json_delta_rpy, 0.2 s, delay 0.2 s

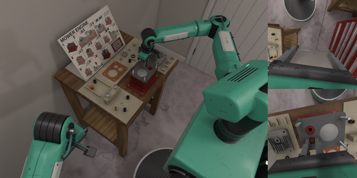R 527 -334 119, 0 0 -100, -1 100 0, 18. L 420 298 329, 0 0 -100, 0 100 0, 110. Base. Camera 181 337 971, 29 -47 -83, -82 -58 4

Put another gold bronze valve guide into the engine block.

{"right": {"position": {"x": 0.5, "y": 0.7, "z": 7.0}}}
